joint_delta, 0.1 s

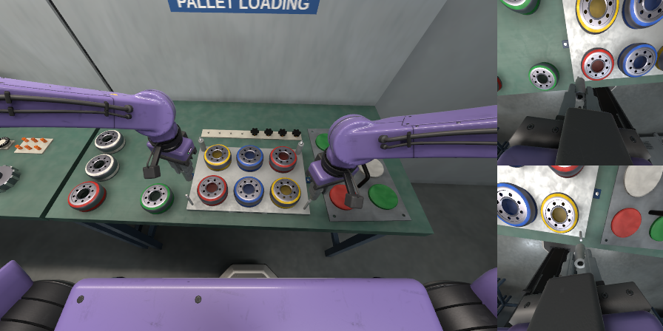R joints 157 40 28 138 -42 -64 60, 345 -188 175, 0 0 -100, 30 -95 0, 20. L joints 151 35 31 126 -37 -67 54, 403 181 187, 1 0 -100, -32 -95 0, 20. Torso joints 805. Base. Head 0 57. Camera 119 0 648, 54 0 -84, 0 -100 0

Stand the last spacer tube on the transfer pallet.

R500499500500500500500489 L546536476560489488488489 B500500500
